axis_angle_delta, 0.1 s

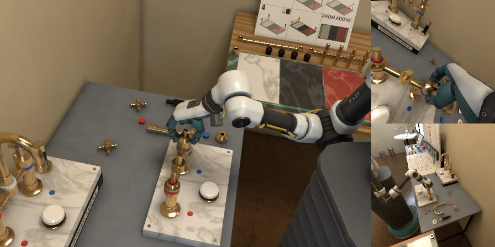R 404 -330 157, 0 0 -100, 94 -35 0, 33, tips 15 21 124, 24 69 125, 6 69 125, -10 43 56, -22 42 51. Base. Camera 531 430 938, -12 -72 -69, -99 8 8

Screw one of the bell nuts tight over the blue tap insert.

position: 0.0 0.1 0.0; rotation: 0.01 0.00 -1.00 5.3; gripper: 1.8; thumb: 0.4 2.8 -0.9; index: -0.3 -1.8 -0.6; middle: 0.0 -1.3 -0.5; ring: 0.0 -0.1 0.0; little: 0.1 -0.1 0.0
base: 0.0 0.0 0.0
